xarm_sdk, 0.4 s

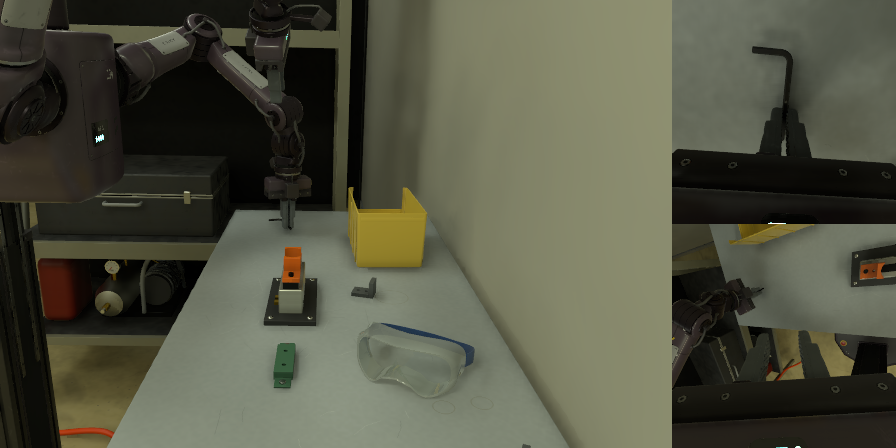R 433 65 381, 4 50 -87, -7 -86 -50, 30. L 435 397 21, -1 -1 -100, 94 34 -1, 4. Base. Camera 505 -1014 460, 4 95 -30, 100 -3 2
right.set_servo_cartesian([433.3, 65.1, 381.3, -150.0, 0.2, -4.7])
right.set_gripper_position(235)
left.set_servo_cartesian([435.3, 396.8, 21.0, -179.6, 0.2, 110.0])
left.set_gripper_position(34)
base.move(0.0, 0.0, 0.0)

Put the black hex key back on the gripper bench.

right.set_servo_cartesian([433.4, 65.0, 381.3, -149.9, 0.3, -4.7])
left.set_servo_cartesian([436.1, 396.4, 13.0, -179.6, 0.2, 110.0])
left.set_gripper_position(3)
